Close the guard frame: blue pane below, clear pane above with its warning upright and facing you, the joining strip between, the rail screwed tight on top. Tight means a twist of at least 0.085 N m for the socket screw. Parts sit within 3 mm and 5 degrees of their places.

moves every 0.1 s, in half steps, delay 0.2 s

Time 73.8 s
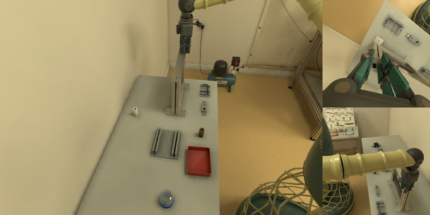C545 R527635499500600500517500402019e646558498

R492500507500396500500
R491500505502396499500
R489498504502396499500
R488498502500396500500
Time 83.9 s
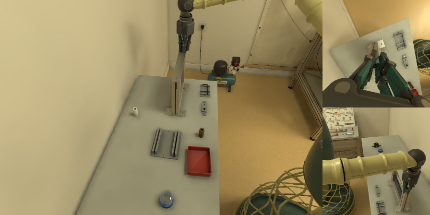C545 R527635501500600500559500419008e646561499

R501496485498600501500
R499496485500600500500
R497496486500600500500
R493496487500604500500
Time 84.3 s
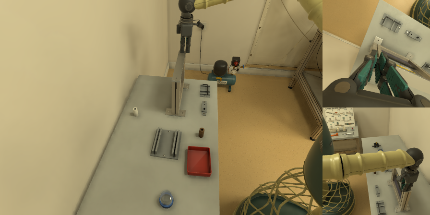C545 R528635498500600500488500401008e646556497

R492496490500604500500
R491498493501604502500e489480487
R489498493501606502500
R488498496500608500500
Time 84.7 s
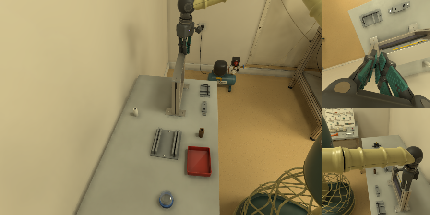C545 R526635496500600500423500436008e644551494

R487498498500610500500
R488498502500610500500
R489498504502610499500
R491496505502614499500
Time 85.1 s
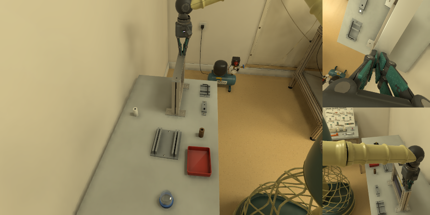C545 R523635495500600500401500511008e640545490

R492496507502608499500
R496496506502592499500
R498496505502566499515
R501496502502532499511
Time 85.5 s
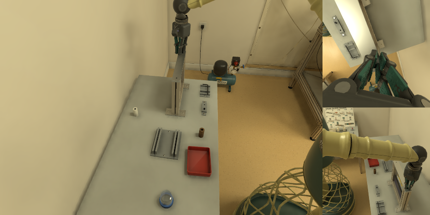C545 R521635496500600500440500580008e635539484

hold
hold
R499500496500486500500
R500500494500458500500
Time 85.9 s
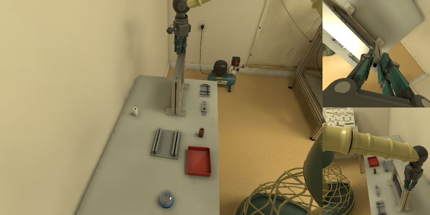C545 R521635497500600500467500594019e633536482

R506500492500428500500
R510500492500404500500
R512500492500390500500
R511500494500388500500
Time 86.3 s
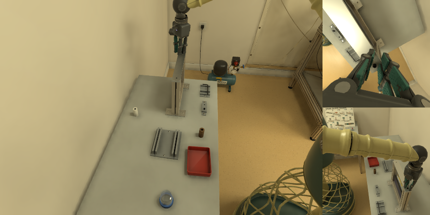C545 R521635496500600500441500581019e635538484

R513500495500390500500
R513500495500392500500
R513500500500392500500
R512498504500394500500
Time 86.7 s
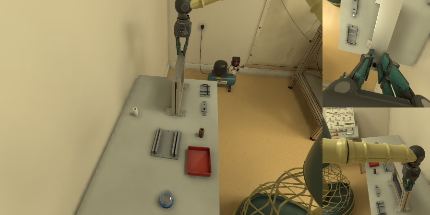C545 R524635495500600500401500512019e640545490

R513500506500396500500
R511500507500396500500
R509500507500396500500
R505500509500396500500
